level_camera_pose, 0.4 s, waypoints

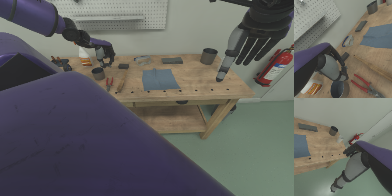R 362 277 456, 0 100 0, 68 0 73, 168, tips 26 -18 216, 37 182 218, 7 183 219, -22 184 213, -49 181 180. L -300 467 816, 6 100 6, -46 8 -88, 0, tips 30 -63 196, 32 -96 198, 12 -79 111, -18 -75 98, -38 -73 89. Camera 590, -1 72 69, 100 1 0
R590569364500600500568500573168t500500500i500500500m500500500r500500500l500500500 L425617454506600506454508412000t500500500i500500500m500500500r500500500l500500500

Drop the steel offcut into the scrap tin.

L402620456503600507467507406000t501493498i501505497m500501501l501500500
